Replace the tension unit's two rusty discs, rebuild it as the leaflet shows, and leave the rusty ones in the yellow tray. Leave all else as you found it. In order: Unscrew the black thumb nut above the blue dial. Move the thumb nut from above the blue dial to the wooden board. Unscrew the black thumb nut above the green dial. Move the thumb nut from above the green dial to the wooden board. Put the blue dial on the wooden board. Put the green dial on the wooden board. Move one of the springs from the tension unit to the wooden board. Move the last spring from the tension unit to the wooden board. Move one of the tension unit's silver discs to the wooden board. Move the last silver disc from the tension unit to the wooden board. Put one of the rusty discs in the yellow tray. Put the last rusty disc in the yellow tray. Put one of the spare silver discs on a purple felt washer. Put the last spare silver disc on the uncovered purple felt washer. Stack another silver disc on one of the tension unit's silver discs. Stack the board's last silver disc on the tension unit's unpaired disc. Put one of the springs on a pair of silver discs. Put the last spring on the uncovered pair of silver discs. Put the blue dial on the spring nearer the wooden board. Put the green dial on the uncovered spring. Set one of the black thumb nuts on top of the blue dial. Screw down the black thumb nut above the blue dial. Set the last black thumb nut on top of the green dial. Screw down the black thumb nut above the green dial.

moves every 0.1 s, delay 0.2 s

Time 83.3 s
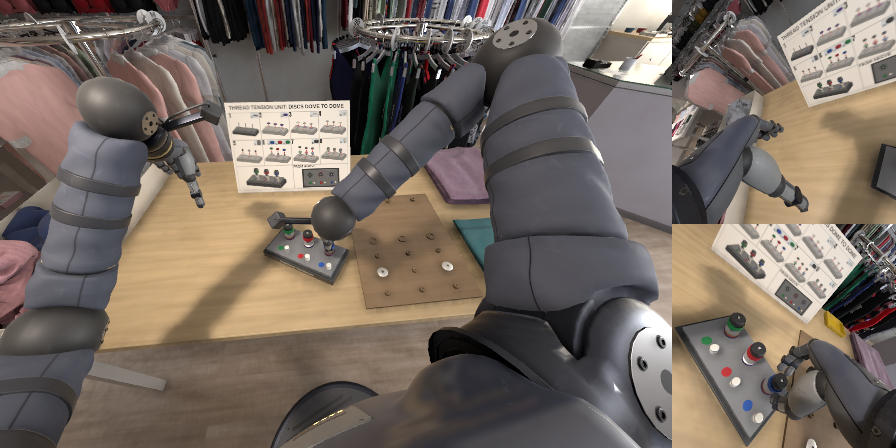C548 R497618335500600500501500600034t515523624i523571625m506571625r490540566l479539560e558523332 L425580344500600500547500412096t515512623i521394624m504394625r487393622l472396602e408585269

hold
Rt500499500i501500500m500501500
Rt500504499i500498499m500498499r500500499l500500499
Rt500499500i500499500m499500500r499500500l500500499
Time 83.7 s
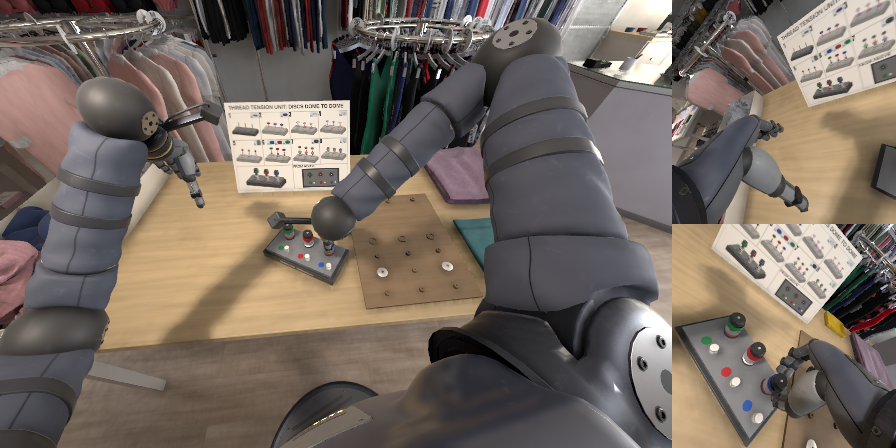C548 R497618335500600500501500600028t515525624i524568625m506568625r490540566l479539560e558523332 L425581344500600500547500412096t515512623i521394624m504394625r487393622l472396602e408585269

Rt500506499i499496499m500497499r500500499
Rt501511498i499494499m500495499r500500497l500500498
Rt501515496i499493498m500493498l501500497
Rt501512497r500500497
Rt501512497i499493499m500495499r500500497l501501498
Rl500500498
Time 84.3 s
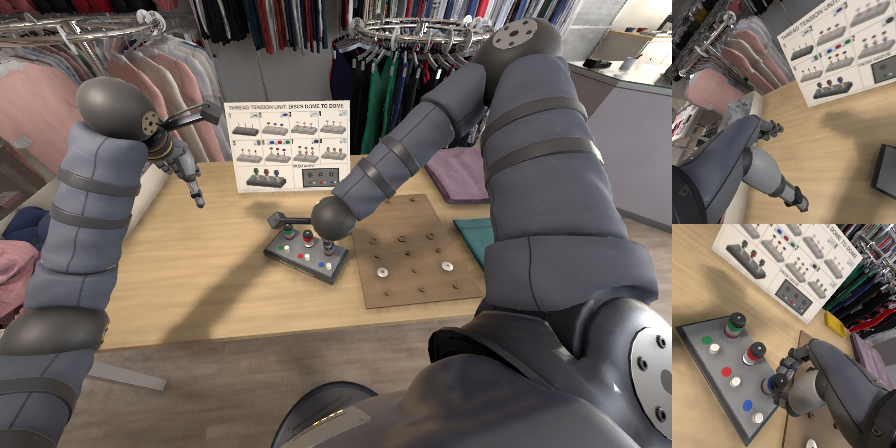C548 R497618335500600500501500600019t515530623i523564625m506564624r490540563l479539557e558523332 L425581344500600500547500412096t515512623i521394624m504394625r487393622l472396602e408585269

Rt501513496i499492498m500494498r500500497l500500498
R500499500t501514496i499491498m500493498l500500498
Rt501515496r500501497l500501498
R500499500500495500500
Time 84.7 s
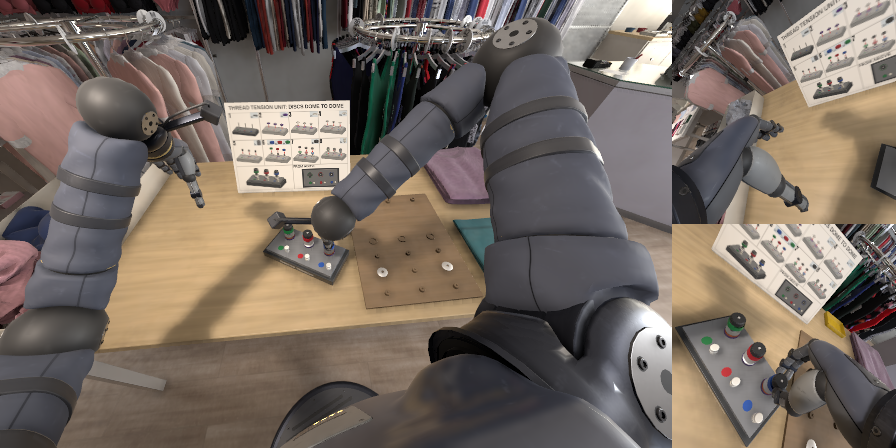C548 R497618335500600500501500600018t515530623i523564625m506563624r490540560l479539554e558523332 L425580344500600500547500412096t515512623i521394624m504394625r487393622l472396602e408585269

R500499500500487500500
R499499500500478500500t501512497i499493498m499495499r500501498l500501499
R499499500500471500500t500507498i500496498m499498499
R500500500500465500500r499501499l500501499
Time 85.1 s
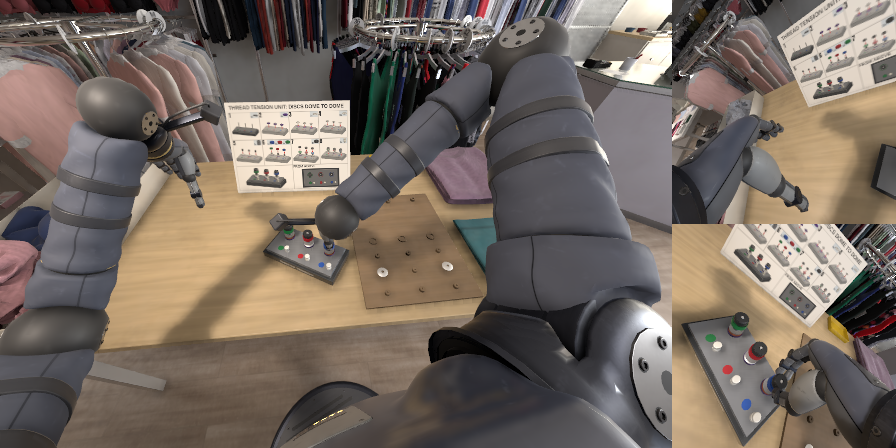C548 R497618335500600500492500600018t515530624i523563625m507563625r490541558l479540552e561523332 L425581344500600500547500412096t515512623i521394624m504394625r487393622l472396602e408585269

R500500500499462501500t500506499i500497499r499502499
R500499500499461501500t501508498i499496499
R500499500500460500500t501513497i499494499m500496499r500501500
R499500499500460500500t501515496i499492498m500494498
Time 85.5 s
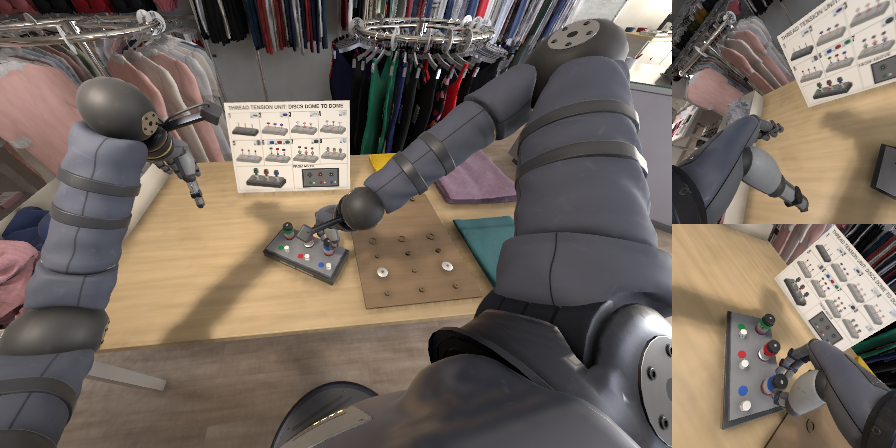C548 R497618335500600500444500583019t515529624i524563625m506563624r490542556l478542551e575523328 L425580344500600500547500412096t515512623i521394624m504394625r487393622l472396602e408585269

R499500499500461500500
R499499500500467501500t501513496
R499499500500475501500t500512497i499493498m500495498
R499499500500480501500t500511497i499494498m500497499e473484497
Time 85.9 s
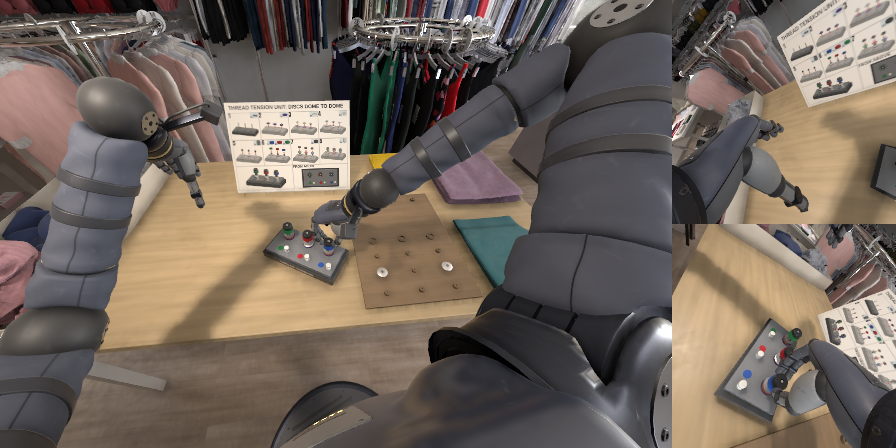C548 R497618335501600500407501536018t515530624i524563625m506563625r490543556l478542551e576514323 L425580344500600500547500412096t515512623i521394624m504394625r487393622l472396602e407585269

R498499500500481500500t500509498i499495499m500498499e484494501
R498500499500475500500t500507498i499497499m501499499e491503505
R499500499499466500500e493509508
R499500499499461500500t500508498i500496499e494514511
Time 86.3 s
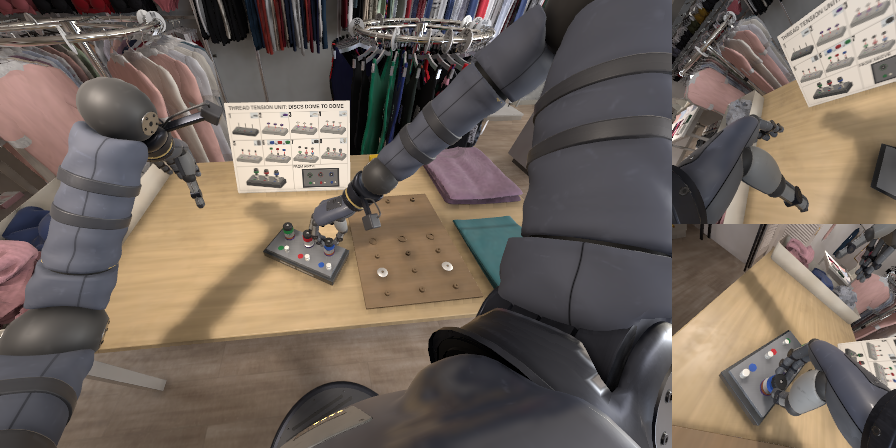C548 R497618336500600501400500502019t516529624i524563625m506562625r490543556l478542551e566507321 L425581344500600500547500412096t515512623i521394624m504394625r487393622l472396602e408585269

R500500498500460500500t500510497m500497499e499520514
R500499498500461500500t500513496i499494498m500496499e503527516
R500500498499461500500e502532517
R500500499500462500500e495529515
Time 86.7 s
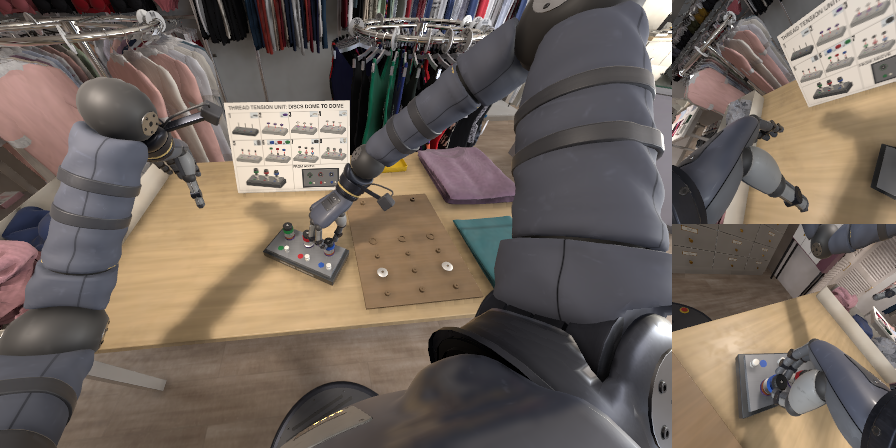C548 R497618335500600500414500448019t515529624i524563625m507563624r490543556l478542551e564513326 L425581343500600500547500412096t515512623i521394624m504394625r487393622l472396602e408585269

R500500499500465499500e486519512
R499500499500472499500t501510498i500496499m500497499e484513509
R499500499499480500500t501509498e490512506
R500500499499488500500t501510497i499495499e495509504
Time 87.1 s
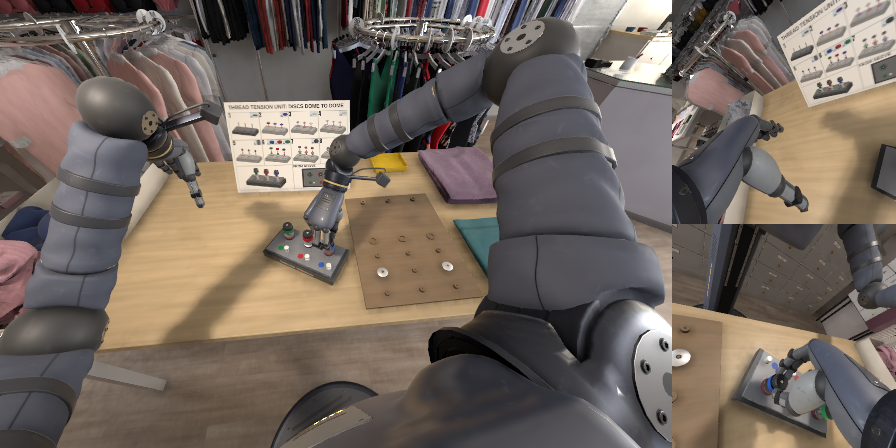C548 R497618335500600500456500410018t515530624i523563625m507563625r490543556l478542551e561524332 L425581343500600500547500412096t515512623i521394624m504394625r487393622l472396602e408585269

Rt501512497m499496499
hold
Rt501508498i500496499m500498499
hold
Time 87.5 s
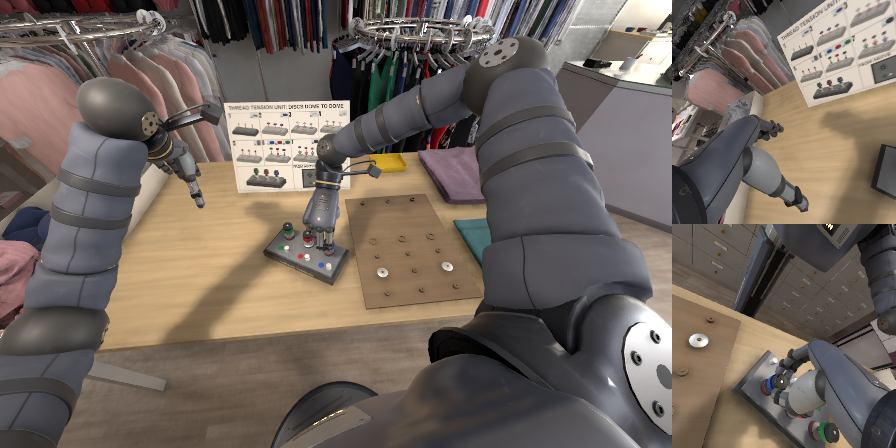C548 R497618336500600500475500403018t515529624i523563625m506563625r490543556l478542551e558528334 L425581343500600500547500412096t515512623i521394624m504394625r487393622l472396602e408585269

Rt500505499i500498500
Rt500501500i499500500m500499500
Rt500499500i499501500m499501500
Rt500498500i500503500m499503500
Rt500497500i500504500m500504500
Rt500495500i500507500m500506501r500499501l500499501
Rt500496500m500505501r500500503l500500503
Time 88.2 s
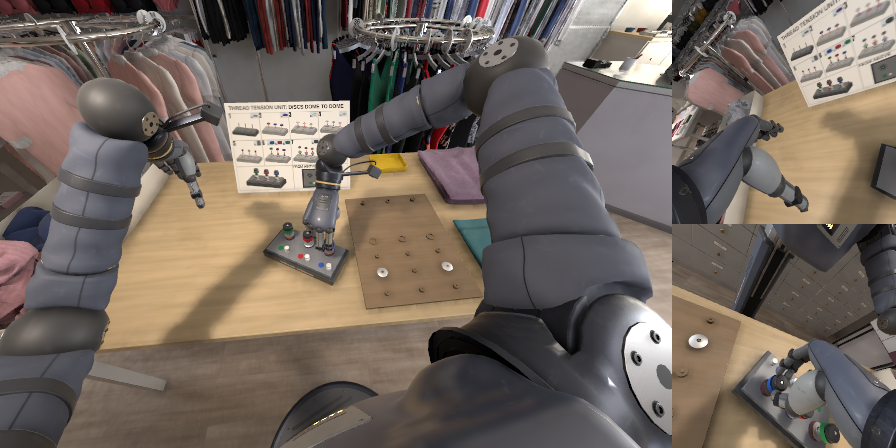C548 R497618335500600500475500403023t515526624i523565625m505565624r490543556l478542551e558527334 L425581344500600500547500412096t515512623i521394624m504394625r487393622l472396602e408585269

Rt500498500r500499504l500499504
Rm501502500r500499503l501497504
Rr500497504l501498504
R500500500i501500500r500498504l501499504
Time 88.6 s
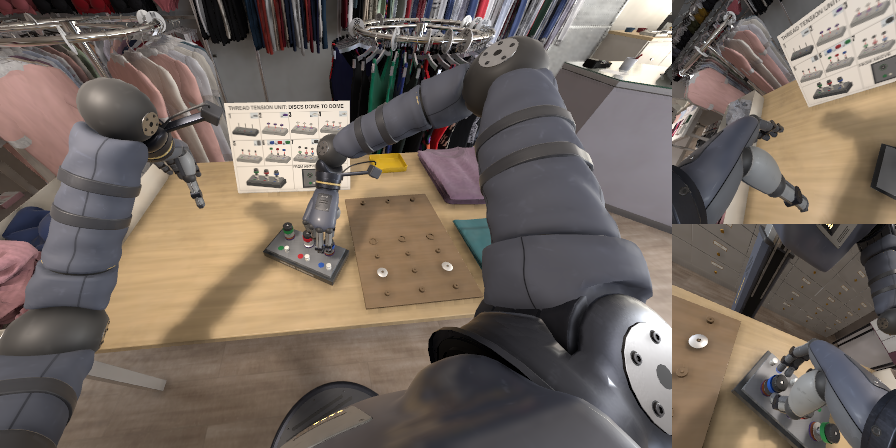C548 R497618335500600499475500403033t515522624i523571625m506570625r490542560l478541555e558527334 L425581344500600500547500412096t515512623i521394624m504394625r487393622l472396602e408585269

hold
R500501500501503500500r500500502
R501501500501511500500r500500502
R501500500500521500500
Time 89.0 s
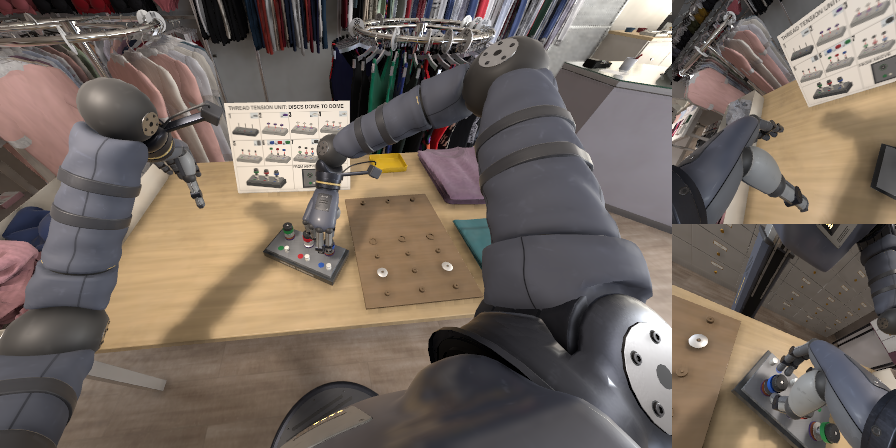C548 R497618335500600500474500403034t515522624i524571625m507571625r490540564l479539559e558528334 L425581344500600500547500412096t515512623i521394624m504394625r487393622l472396602e408585269

R500499500500532501500
R500499500500541501500
R500499500500547500500
R499500499500549500500
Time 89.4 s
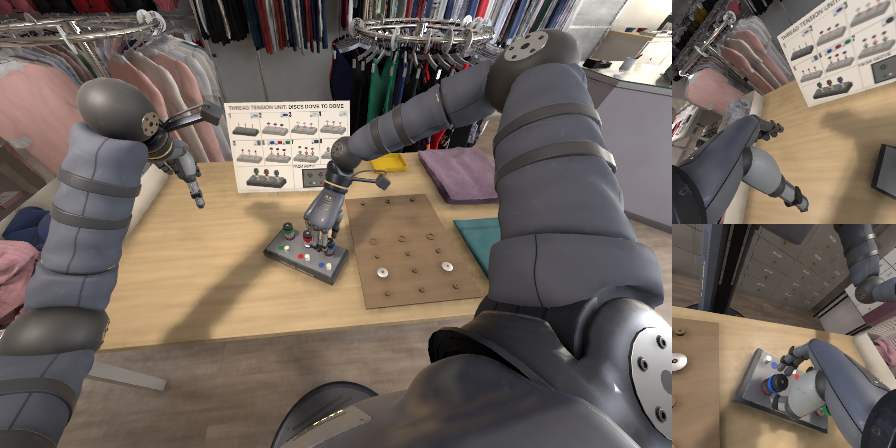C548 R497619336500600500440500420034t515522624i524571625m507571625r490540566l479539559e565526332 L425581344500600500547500412096t515512623i521394624m504394625r487393622l472396602e408585269

R499500499500550500500
R500500499500550500500
R499499499501550500500
R499499500501547501500
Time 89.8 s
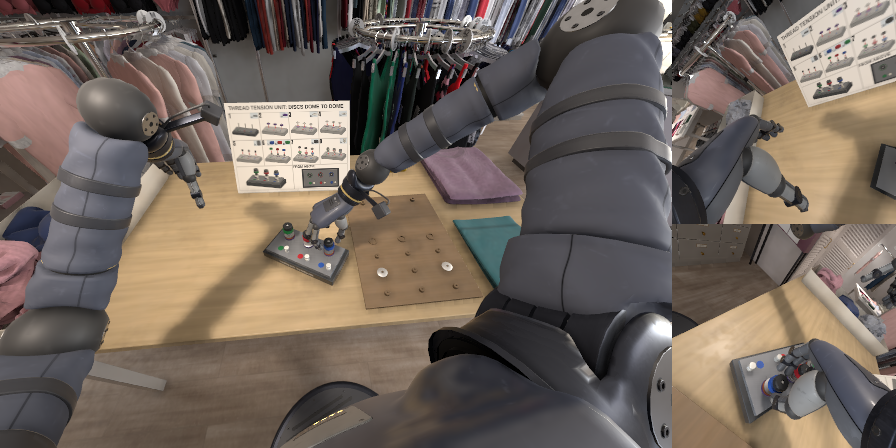C548 R496619335500600499401500484034t515522624i524571625m507571625r490540566l479539559e573517325 L425581344500600500547500412096t515512623i521394624m504394625r487393622l472396602e408585269

R500499501501538500500e483486494
R500500501501532500500e491497499
R501501501500531499500e495504504
R500500500500537500500e499514511
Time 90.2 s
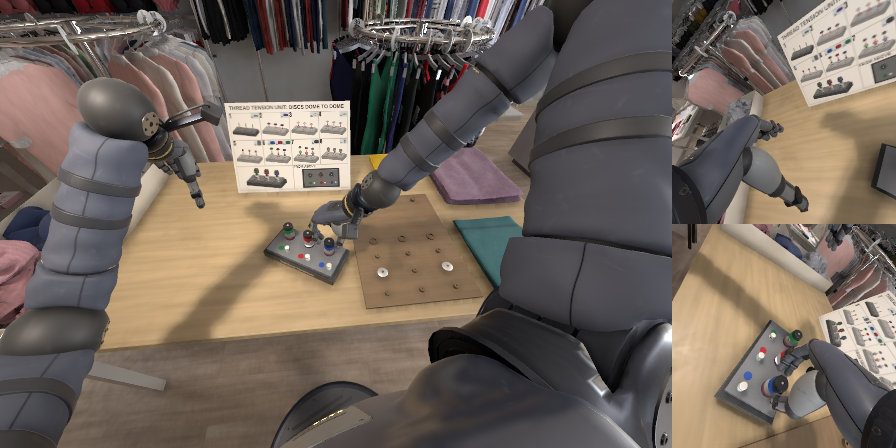C548 R497618336499600500412500547034t515522624i524571625m507571625r490540566l479539559e566506321 L425581344500600500547500412096t515512623i521394624m504394625r487393622l472396602e408585269

R499500500500544500500e500527519
R500501500500546499500e495536523
R501501500500543499500e489537523
R500500500500535500500e486530518
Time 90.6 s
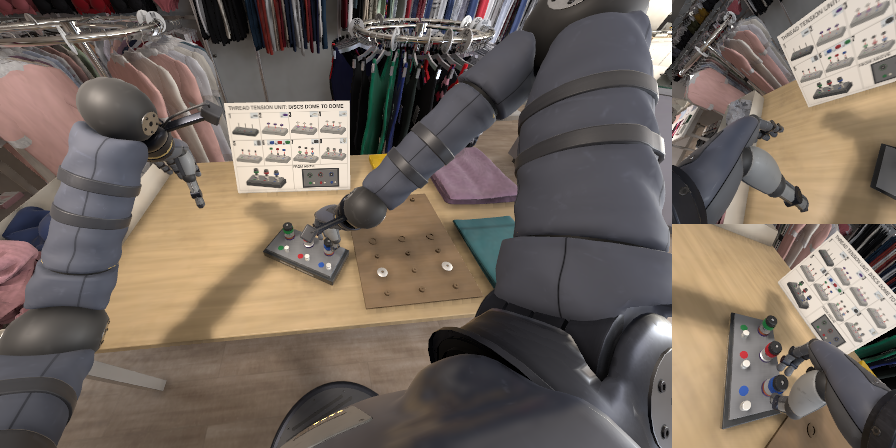C548 R496618335499600500454500589034t515522624i524571625m507571625r490540566l479539559e565512325 L425581344500600500547500412096t515512623i521394624m504394625r487393622l472396602e408585269

R499500500501525500500e484516510
R499500500501513499500e487505504
Re495500501
R500500500500500500500
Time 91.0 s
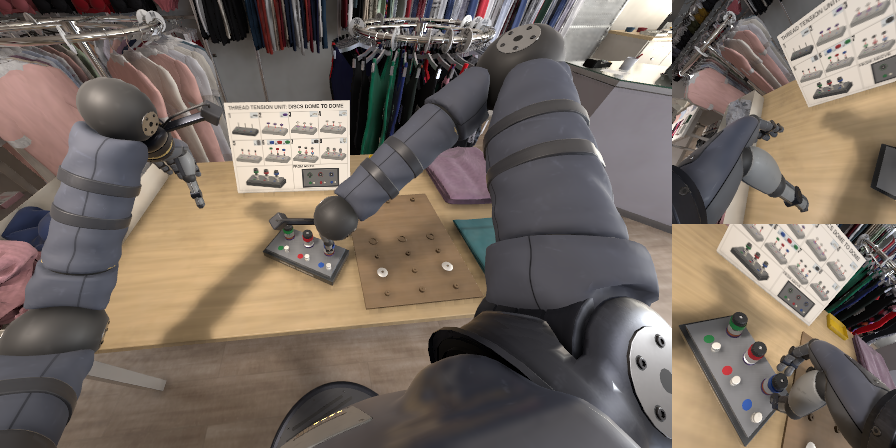C548 R497618335500600500500500600034t515522624i524571625m507571625r490540566l479539559e560524332 L425580343500600500547500412096t515512623i521394624m504394625r487393622l472396602e408585269

Rt500503500i500496500m500497500
R500500500i499498500m500499500
Rt501508499i499496499m500496499r500501499l500500499
Rt500501500i500499500m500499500r500501500l500500501
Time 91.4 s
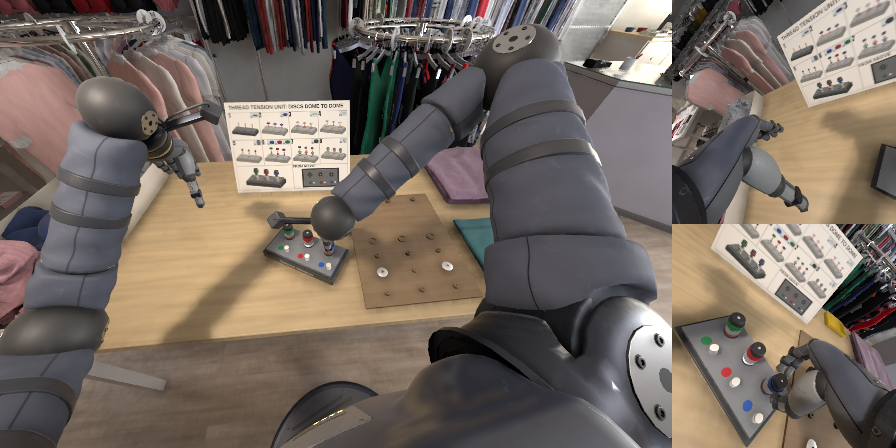C548 R497618335500600500501500600030t515524624i524569626m507570625r490540566l479539559e559525333 L425580344500600500547500412096t515512623i521394624m504394625r487393622l472396602e408585269

Rt500505499i500496499m500497499r500500499l500500499
Rt500499500i500500501m500499500r500500501l500500501
Rt500503500i500499500m500499500l500501500
Rt501508498i500497499m499497499r500500498l500501498
Rt501516496i499492498m499493498r500500497l501500497
Rr500500497l501500497
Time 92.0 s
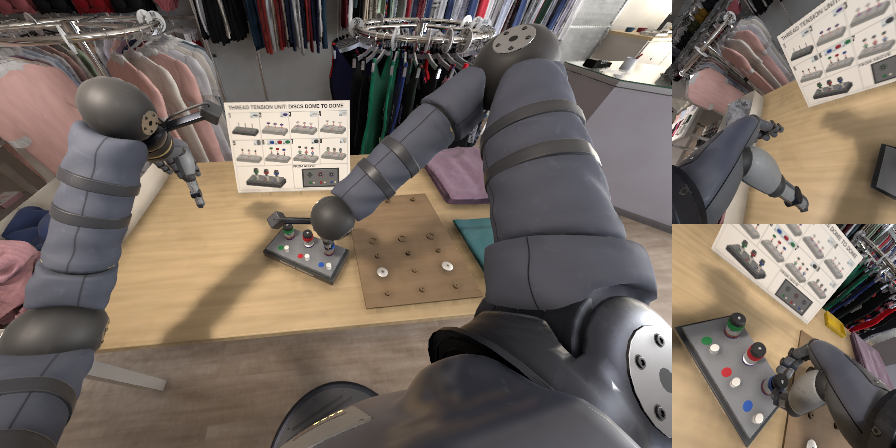C548 R497618335500600500501500600023t515528624i523566626m507567625r490540566l479539559e559525333 L425580344500600500547500412096t515512623i521394624m504394625r487393622l472396602e408585269

Rt501514496i499492498m500495499r500500497l501501498
R500498501t502514496m500495499r500500497l500500498
R500497501500499500500t502515496i499491498r500500497l500500498
R500498500500494500500m500495498r500500497l500500498
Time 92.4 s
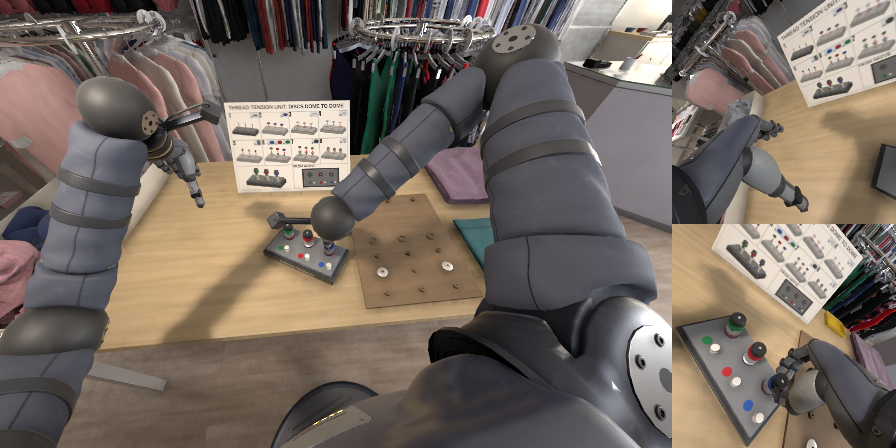C548 R497618335500600500501500600018t515531624i524565625m506564624r490540562l479540556e559525333 L425580344500600500547500412096t515512623i521394624m504394625r487393622l472396602e408585269

R500498500500487500500i499492498l500501498
R500498500500478500500t501513496i499493498m500496499r500501498l500501498
R500498500500470501500t500510497i499495498m500497499r500501498l500501498
R500498500500464501500t500509497m500498499
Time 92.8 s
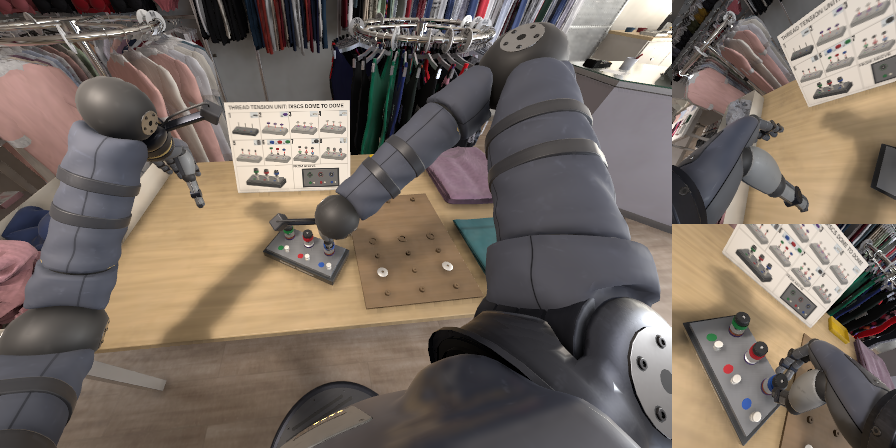C548 R497618335501600500491500600017t516531624i524564625m506563624r490540559l479540553e562524332 L425580344500600500547500412096t515512623i521394624m504394625r487393622l472396602e408585269

R500499500500462500500t500507498i499496499m500499499r500501499l500501499
R500499500500461500500t500508498
R500499500500460500500t500511497i499494498m500497499r499502499
R499499499500460500500t501512496i499493498m500496499
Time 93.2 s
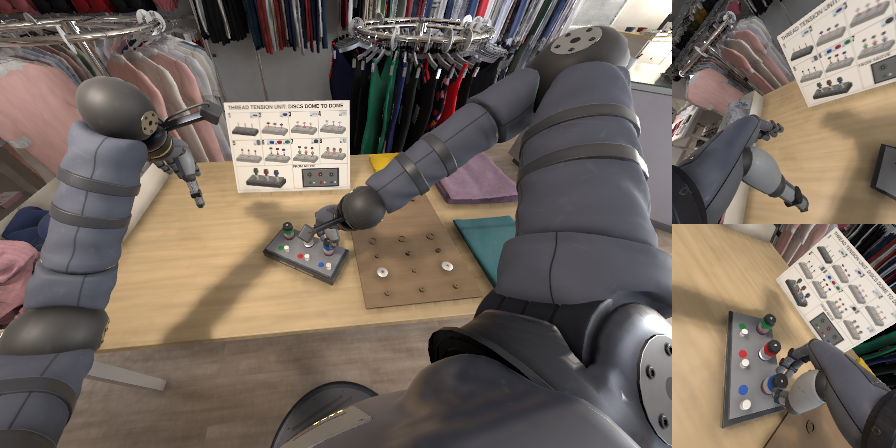C548 R497618335500600500443500582018t515531624i524565625m506563624r490541557l478541551e577524328 L425580344500600500547500412096t515512623i521394624m504394625r487393622l472396602e408585269

R499499500499461501500t501513497i499492498m500495499
R499498500499470501500t501513496
R498498500500480500500
R498498499500484500500t500511496i499494498m500497498e473482496
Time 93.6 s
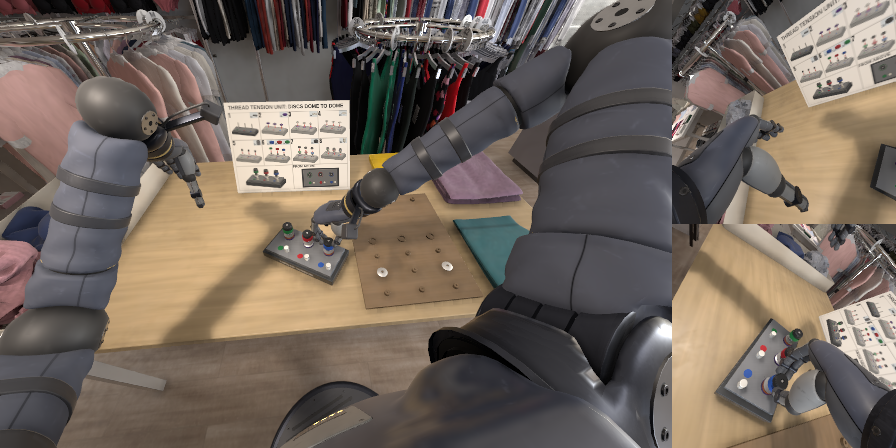C548 R497618335500600500406500534018t515531624i524564625m506563624r490543556l478542551e577515322 L425580343500600500547500412096t515512623i521394624m504394625r487393622l472396602e407585269

R499498499500485501500t499510497i499495499m501498499e486492499
R499499499500484501500t499508498i500496499m501499500e493499501
R498498499500477500500t499510498e494503504
R498498499500468500500t500509498m500498499e495508508
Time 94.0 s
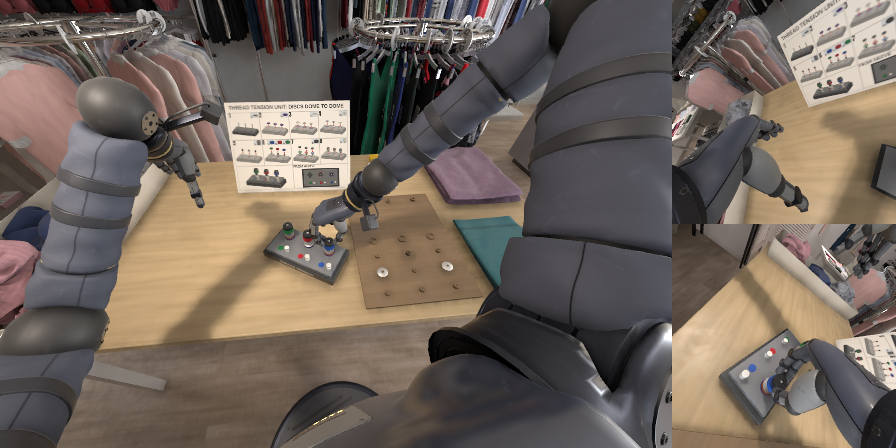C548 R497618335500600500400500507018t516530624i523564625m506562624r490543556l478542551e566507321 L425581344500600500547500412096t515512623i521394624m504394625r487393622l472396602e408585269

R499499499499462500500t500508498i499497499m500499499e498516512
R500499499499460499500t500506498i499498499m500500499e502524515
R500499498500460499500t500505499i499499500m500501500r500499502l501499501e503529516
R500499498500461500500t500506499l501499502e499529516
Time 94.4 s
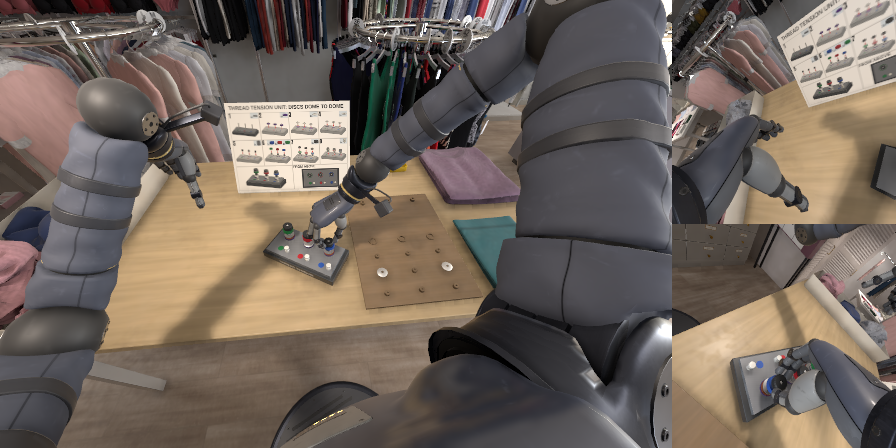C548 R497618335499600500407499462019t515529625i524563625m506563625r490543556l478542551e564511324 L425581344500600500547500412096t515512623i521394624m504394625r487393622l472396602e408585269

R500499499500463500500t500509497i500497499m500498499e491524514
R500500499500465500500t500510497i500496499m500497499r500501500e487520512
R500500499499471500500t500507498i500497499m500498499r500501499l500500499e485514509
R500499499499479500500t500509498i499496499m500497499e486506505
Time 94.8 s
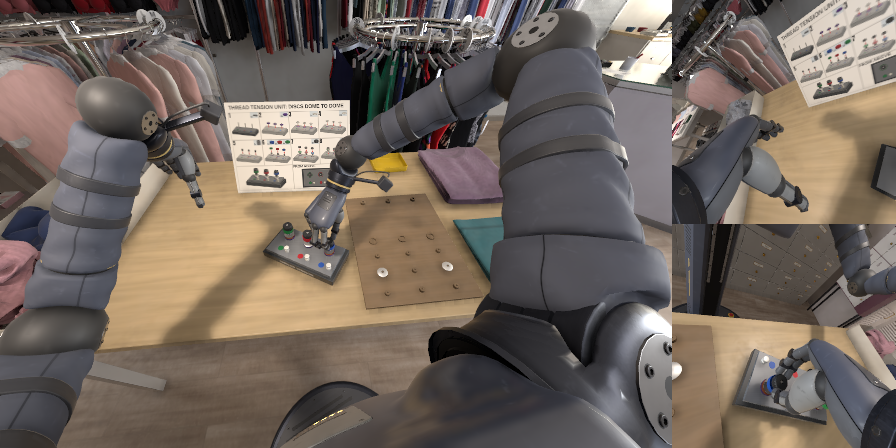C548 R497618335500600500445500417019t515530624i524564626m506564625r490542558l479541553e563522331 L425580343500600500547500412096t515512623i521394624m504394625r487393622l472396602e408585269

R500499499500488500500t501511497i499495499m500496499e491502502
Rt501512497r500500499l500501499
Rt501511497
Rt500510498i499496499
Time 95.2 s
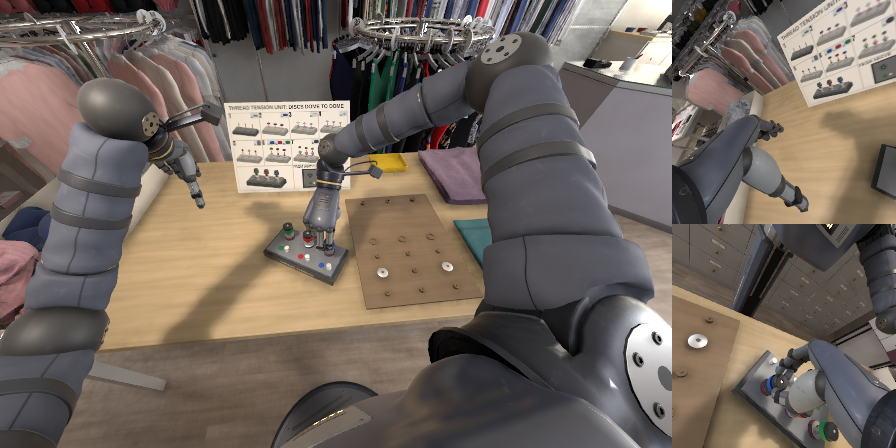C548 R497618336500600500475500403018t515530624i524564625m506564624r490543557l478541552e558526333 L425581344500600500547500412096t515512623i521394624m504394625r487393622l472396602e408585269

Rt500508498i499497499m500497499
Rt500504499i500499499m500499499
Rt500500499i501500500m500501500
Rt500499500i500502500m500502500
Rt500497500i500503500m500503500
Rt500497500i500504500m500504500
Rt500495500i500506500m500505500r500498502l500499501
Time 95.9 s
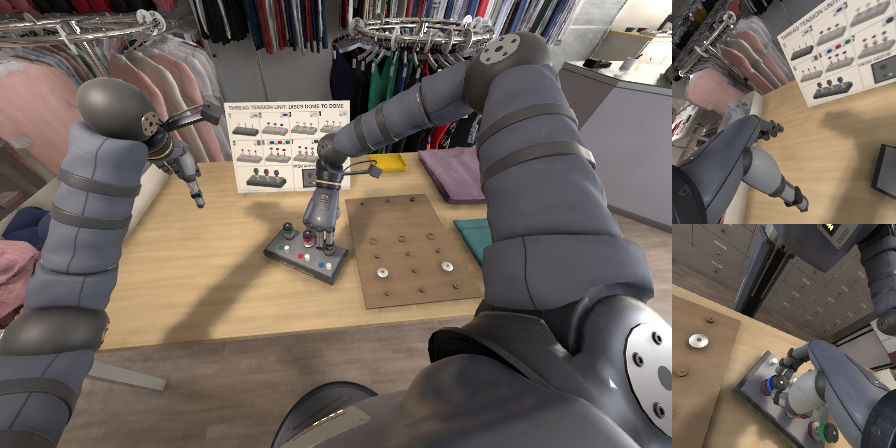C548 R497618335500600500475500403022t515528624i524565625m506565625r490543556l478542551e558526333 L425581344500600500547500412096t515512623i521394624m504394625r487393622l472396602e408585269

Rr500499504l501498505
Rm500503501l500499503
Rr500499506l501499505
Rl501499504
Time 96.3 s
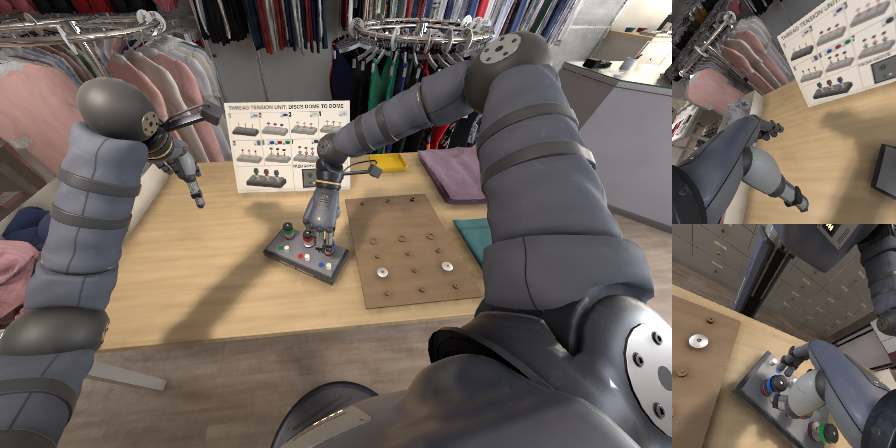C548 R497618335500600500475500403032t515523624i524571625m506570625r490541559l478540554e558526334 L425581344500600500547500412096t515512623i521394624m504394625r487393622l472396602e408585269

Rr500499504
R499502500r500500502l500500502
R500502500500506500500l500500501
R500500500500515500500r500500501
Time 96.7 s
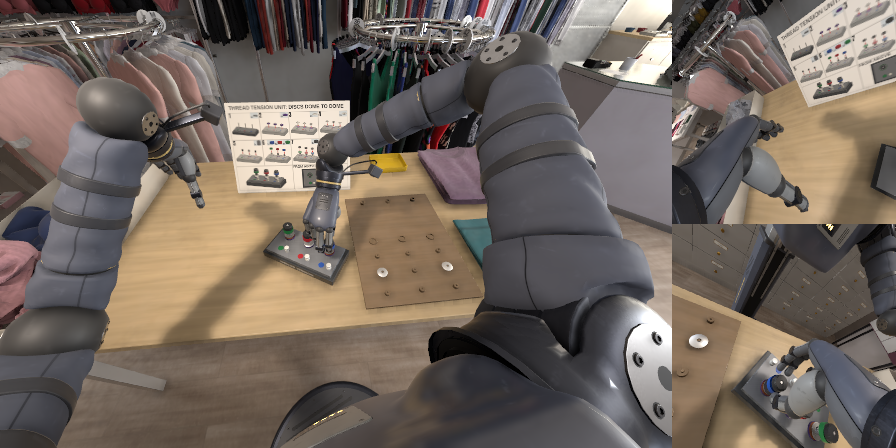C548 R497618336500600500475500403034t515523624i524571625m506571626r490540565l479539558e558526334 L425581344500600500547500412096t515512623i521394624m504394625r487393622l472396602e408585269

R500499500500526500500
R501500500500536500500
R501500500500544500500
R500499499500548500500
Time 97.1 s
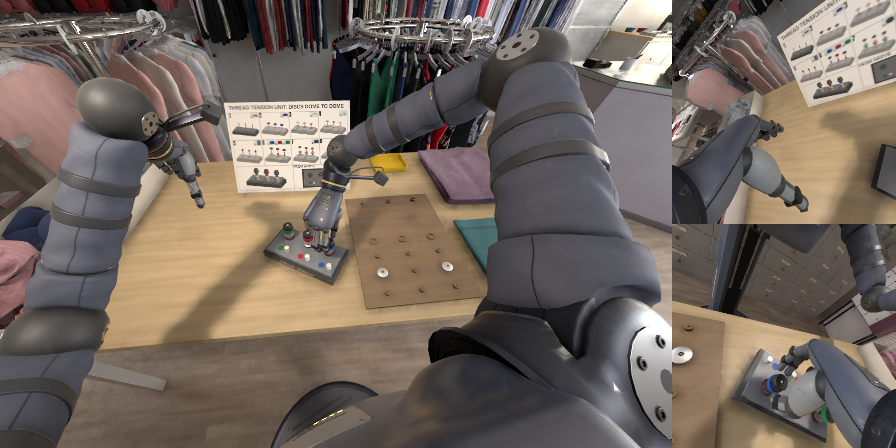C548 R497618336500600500448500415034t515523624i524571625m506571626r490540566l479539559e563525332 L425581344500600500547500412096t515512623i521394624m504394625r487393622l472396602e408585269

R500499499500549500500
R500499499501550500500
R499499500501550500500
R499499500500550500500
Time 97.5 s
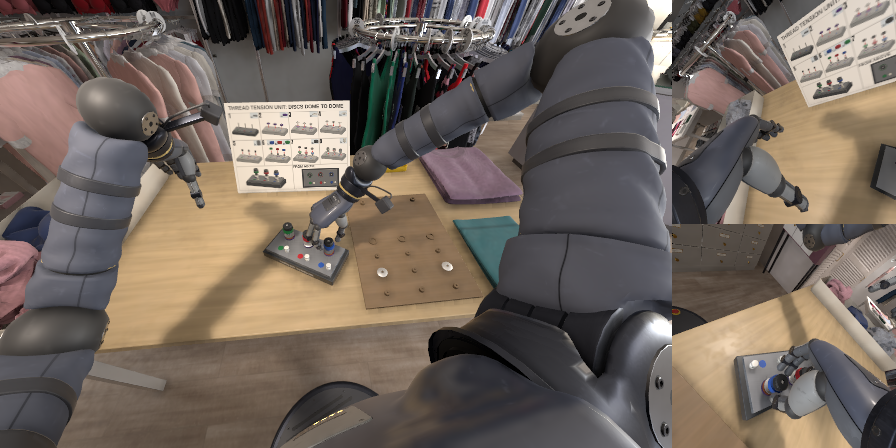C548 R497618335500600499404500472034t515523624i524571625m506571626r490540566l479539559e573518326 L425581344500600500547500412096t515512623i521394624m504394625r487393622l472396602e408585269

R499499500501543501500
R499500501501534500500e486490496
R500501501500529499500e494500501
R501501500500530499500e498507506
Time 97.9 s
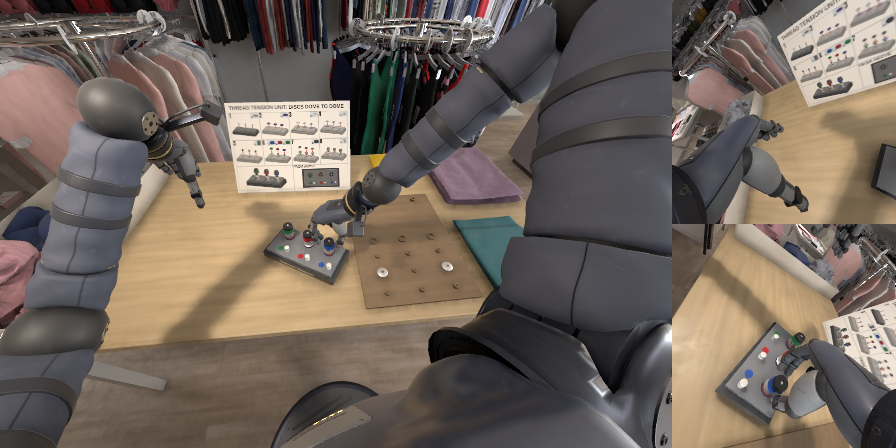C548 R497618335499600500408499540034t515523624i524571625m506571626r490540566l479539559e567506320 L425581344500600500547500412096t515512623i521394624m504394625r487393622l472396602e408585269

R500500500501538500500e501517513
R499500500501545500500e499530521
R500500499500546499500e493536524
R500500500500542499500e487534521
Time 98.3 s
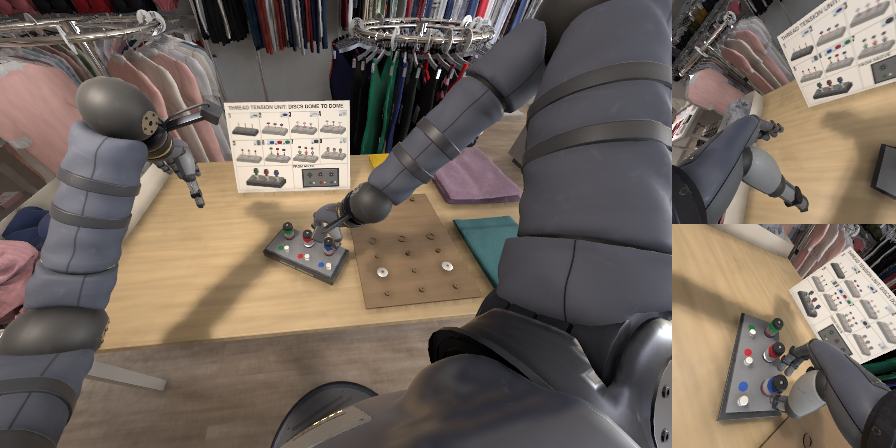C548 R496618336499600500442500582034t515523624i524571625m506571626r490540566l479539559e566509323 L425580344500600500547500412096t515512623i521394624m504394625r487393622l472396602e408585269

R500500501500532500500e481521514
R499500500500522500500e481507507
R499500500501511500500
R499500500
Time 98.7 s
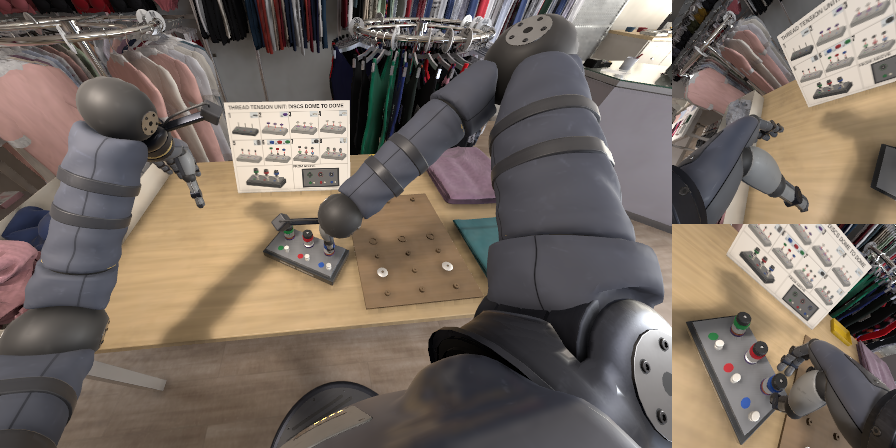C548 R497618335500600500495500600034t515523624i524571625m506571626r490540566l479539559e561523331 L425581343500600500547500412096t515512623i521394624m504394625r487393622l472396602e408586269

R500500500500500500500
R500500500t500504500i500495500m500495500
Rt500504499i500498500m500498499
Rt501510498i499496499m500495498r500500498l500500498
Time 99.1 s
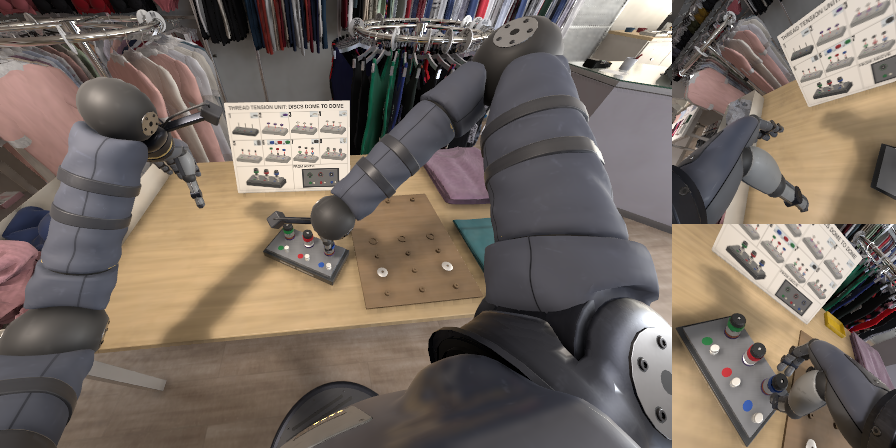C548 R497618335500600500501500600034t515523624i524571625m506571626r490540566l479539559e558523332 L425581344500600500547500412096t515512623i521394624m504394625r487393622l472396602e408585269

Rt500502500i500499500m500498500r500501500l500500501
Rt500506499i500496499m500496499r500500499l500500499
Rt501511497i500494498m500494498r500500497l500500497
Rt501514496i499492498m500493498l501500497
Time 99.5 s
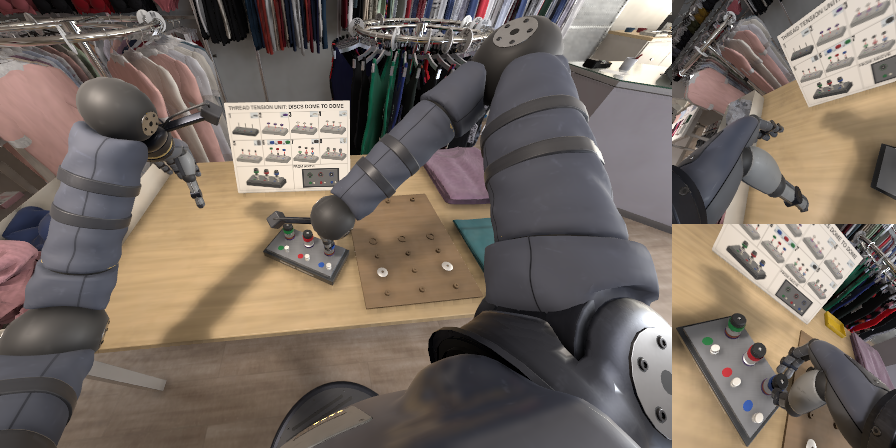C548 R497618335500600500501500600023t515529624i523567625m506566625r490540565l479539559e558523332 L425581344500600500547500412096t515512623i521394624m504394625r487393622l472396602e408585269

Rm500493498r500500497l501501498
Rr500500497l501501498
R500498501t501513496m499493498l500500498
R500497501500499500500r500500497l500500498
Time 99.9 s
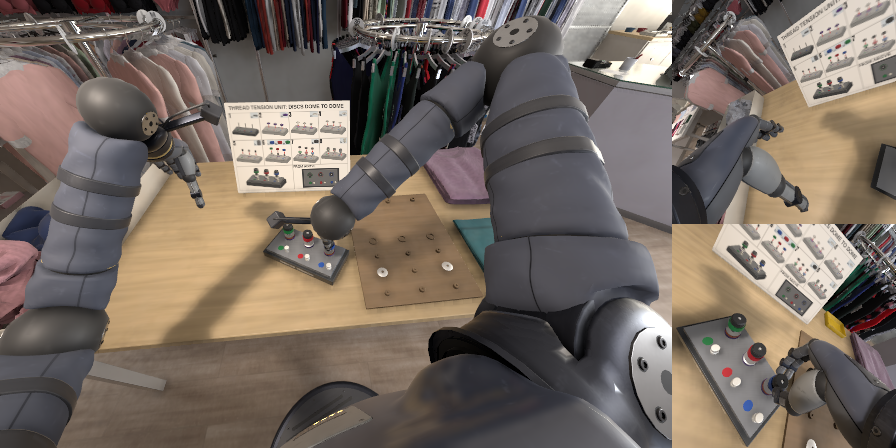C548 R497618335500600500501500600018t516531623i523564624m506564624r490540562l479540556e558523332 L425581344500600500547500412096t515512623i521394624m504394625r487393622l472396602e408585269

R500498501500493500500t501514496i499495499r500501497l500500498
R501498500500485500500
R501498500500476500500
R501499501500468500500t499514496i500494499m500493498r500501498l500501499
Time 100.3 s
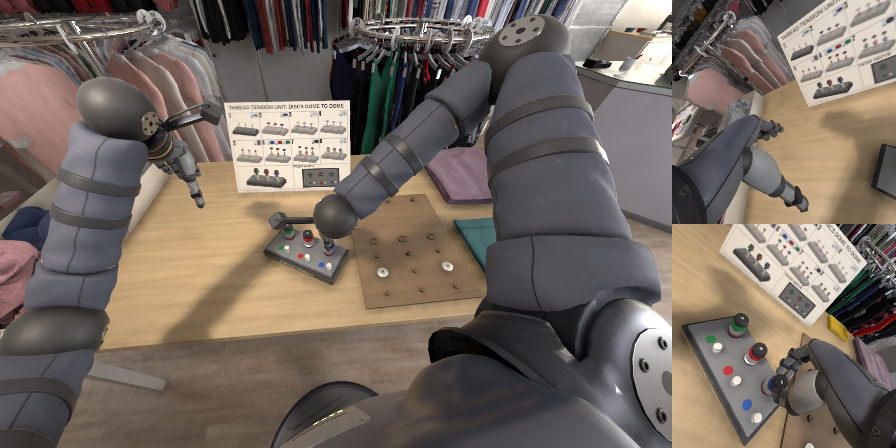C548 R497618335500600500493500600018t516531624i523563624m506564625r490541558l479540553e559522332 L425581344500600500547500412096t515512623i521394624m504394625r487393622l472396602e408585269

R500499501500463501500
R500499500500461501500
R500499500500460500500m500494498r499501499l500501499
R500499500500460500500t498512497i499496499m500495498
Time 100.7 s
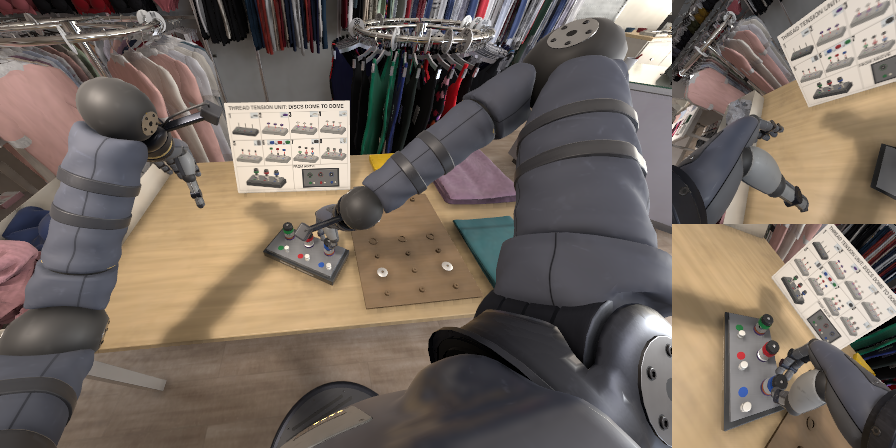C548 R497618335500600499447501585017t517531624i524563625m506563625r490542556l479541552e573523329 L425581344500600500547500412096t515512623i521394624m504394625r487393622l472396602e408585269

R499499500500460501500t498510497i499497499e495473487
R499499500500462501500t498509497m501496498r500501500
R500499501500471500500t498508497i500498499
R500499501500480500500t499508498
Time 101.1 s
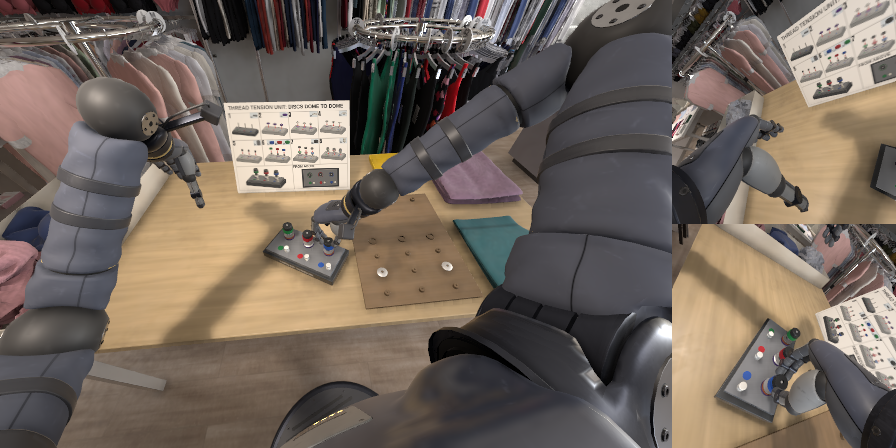C548 R496618335500600500408500539018t516530624i523563625m506563625r490542556l478542551e578517323 L425580344500600500547500412096t515512623i521394624m504394625r487393622l472396602e407585269

R499499500500485500500t499510497
R500498500500485501500t499514496i499496499m499494498e488494500
R500499500500484501500t499515496e495500502
R499499500500477500500t500516495i499494498m500493497e495504504
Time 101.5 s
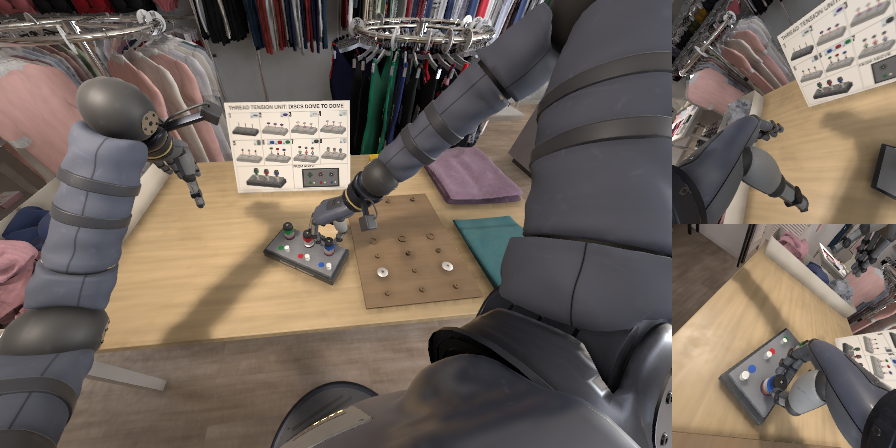C548 R497618335500600500400500509018t515530624i524563625m507564625r490543556l478542551e567506321 L425581344500600500547500412096t515512623i521394624m504394625r487393622l472396602e408585269

R499499500500467499500t499514496i499494499e493508507
R499499499500461499500t499513496i499495499e494514511
R499499499500460500500i499496499m500494498e498521514
R499499499499460500500t499511497i500497499e501527517
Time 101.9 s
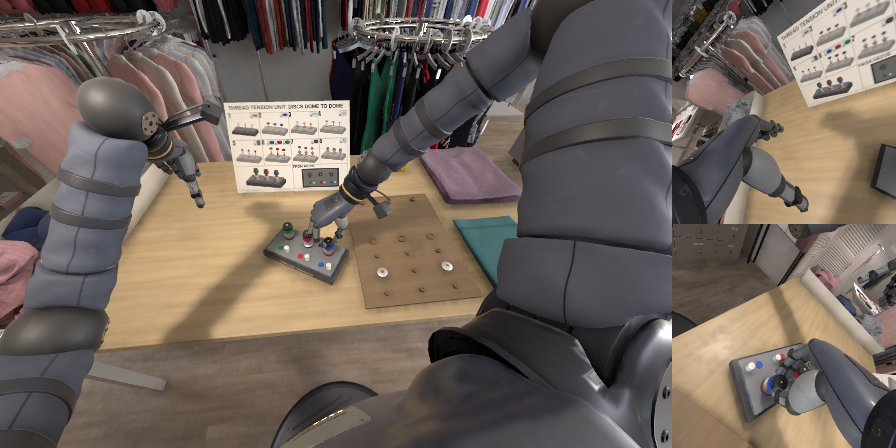C548 R497617335500600500405500468017t515530624i524562625m507563625r490543556l478542551e564508323 L425580344500600500547500412096t515512623i521394624m504394625r487393622l472396602e408585269

R499499499499461500500t499510497i500498499m499495498e501531518
R499500500500463500500m499496498e495528515
R499499500500465500500t500509498e486518511
R499499499500472500500t500510497e485512508
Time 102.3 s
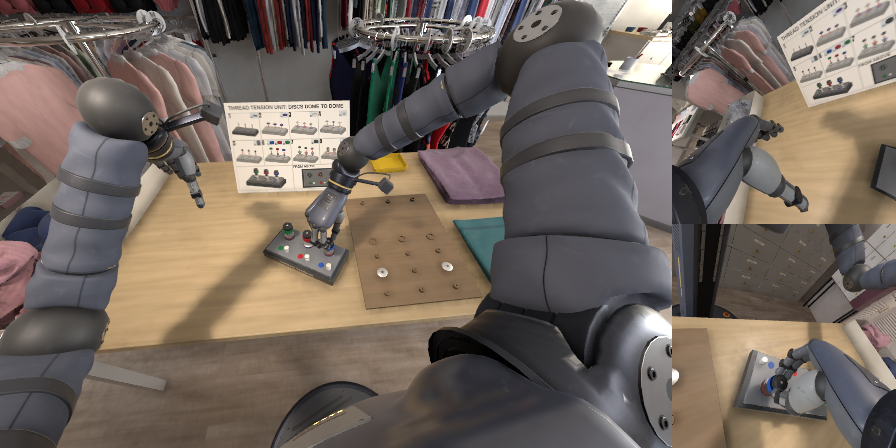C548 R497618335500600500440500420018t515530624i524562625m506563625r490543556l478542551e564519329 L425581343500600500547500412096t515512623i521394624m504394625r487393622l472396602e408585269

R499500499500480500500t500512497i499496499m500494498e491511506
R500499499500489500500e496508504
Rt499513496
Rt499512497
